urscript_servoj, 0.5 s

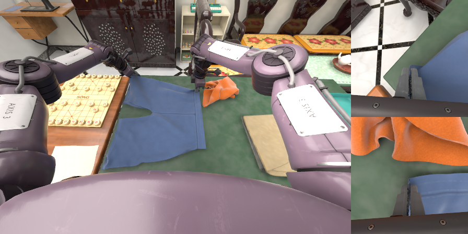R joints 96 4 -121 43 -69 22 40, 657 -107 797, 8 -1 -100, -99 -6 -8, 3. L joints 91 32 -113 45 -36 21 61, 771 289 820, 52 -27 -81, -75 -61 -27, 2. Torso joints 625. Base. Head 2 58. Camera 127 4 1321, 53 2 -85, 4 -100 0
servoj([1.6698, 0.0627, -2.1078, 0.7533, -1.1959, 0.3853, 0.6987]) # right
rq_move(248) # right
servoj([1.5817, 0.5618, -1.9727, 0.7773, -0.6316, 0.3606, 1.0732]) # left
rq_move(249) # left
set_torso([0.625])
set_base([0.000, 0.000, 0.0000])
set_head([0.0374, 1.0039])

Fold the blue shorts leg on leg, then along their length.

servoj([1.6903, 0.0979, -2.0830, 0.8214, -1.1924, 0.3429, 0.7239]) # right
rq_move(254) # right
servoj([1.5750, 0.5753, -1.9658, 0.7599, -0.5916, 0.3676, 1.0426]) # left
rq_move(253) # left
set_base([0.000, 0.000, 0.0001])
set_head([0.0384, 1.0040])
